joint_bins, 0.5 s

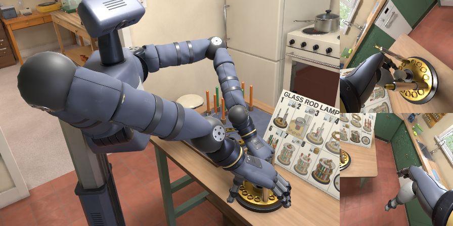R joints 6 135 -21 133 87 -23 49, 414 -372 340, 0 0 -100, 100 0 0, 96, tips 15 -12 123, 21 106 124, 4 106 125, -13 107 122, -28 104 102. L joints 91 19 -123 100 -137 31 -131, 505 -23 111, 14 7 -99, -48 88 0, 17, tips 14 -24 125, 15 -67 126, 7 -45 63, -10 -43 56, -22 -42 51. Torso joints 780. Base. Camera 287 -917 892, -8 87 -49, 99 3 -11

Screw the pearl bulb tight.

128 128 128 128 128 128 128 255 128 128 128 128 128 128 128 128 128 128 128 128 128 128 128 128 128 128 128 128 128 128 74 128 135 128 128 121 128 128 129 134 128 130 132 128 128 131 128 128 128 128
